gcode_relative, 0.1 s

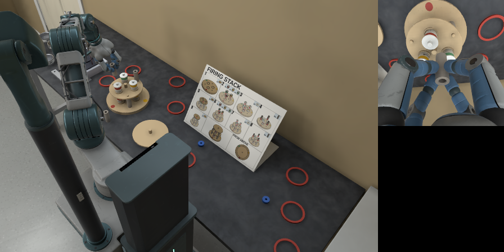R 551 -361 981, -6 -30 -95, 58 -79 21, 17, tips 0 -18 157, 20 0 157, 0 18 157, -16 0 157. Base. Camera -548 265 1907, 47 -48 -74, -72 -70 0

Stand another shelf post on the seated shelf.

G91 G1 X9.4 Y1.4 Z-11.5 A0.0 B0.0 C0.0 S2.9
